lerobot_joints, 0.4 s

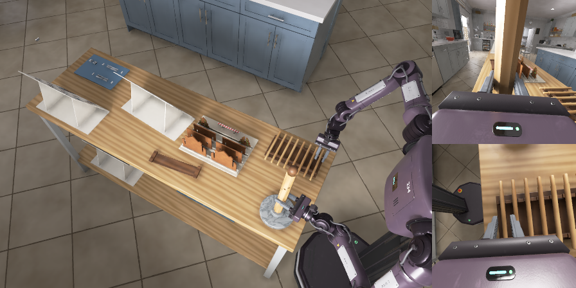R joints 92 87 -138 109 -31 11 31, 330 -324 932, 12 46 -88, 97 -26 0, 27. L joints 15 27 -78 96 53 -7 26, 501 -12 1042, 94 -35 0, -35 -94 0, 38. Torso joints 899. Base. Camera 599 615 2375, 16 -52 -84, -96 -26 -2
{"right_j1.pos": 92.5, "right_j2.pos": 86.6, "right_j3.pos": -138.4, "right_j4.pos": 109.0, "right_j5.pos": -30.7, "right_j6.pos": 10.7, "right_j7.pos": 31.5, "right_grip.pos": 24, "left_j1.pos": 15.3, "left_j2.pos": 27.3, "left_j3.pos": -78.0, "left_j4.pos": 95.8, "left_j5.pos": 53.1, "left_j6.pos": -6.6, "left_j7.pos": 26.2, "left_grip.pos": 34, "t1.pos": 899.1, "forward.pos": 0.0, "left.pos": 0.0, "turn_left.pos": 0.0}

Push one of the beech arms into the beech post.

{"right_j1.pos": 82.7, "right_j2.pos": 80.6, "right_j3.pos": -132.9, "right_j4.pos": 106.0, "right_j5.pos": -26.1, "right_j6.pos": 10.1, "right_j7.pos": 33.5, "right_grip.pos": 24, "left_j1.pos": 15.3, "left_j2.pos": 27.3, "left_j3.pos": -78.1, "left_j4.pos": 95.4, "left_j5.pos": 52.8, "left_j6.pos": -6.8, "left_j7.pos": 26.3, "left_grip.pos": 25, "t1.pos": 899.2, "forward.pos": 0.0, "left.pos": 0.0, "turn_left.pos": 0.0}
